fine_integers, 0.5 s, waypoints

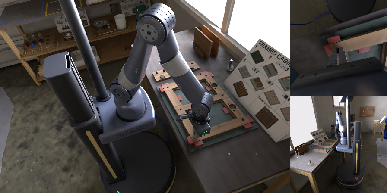R 304 -247 51, 0 0 -100, 1 100 0, 8. Base. Camera 5 -637 846, 14 66 -74, 94 -32 -10
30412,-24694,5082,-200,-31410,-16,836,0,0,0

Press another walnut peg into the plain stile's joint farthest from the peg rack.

30366,-24644,4948,-201,-31411,-37,36,0,-6,1
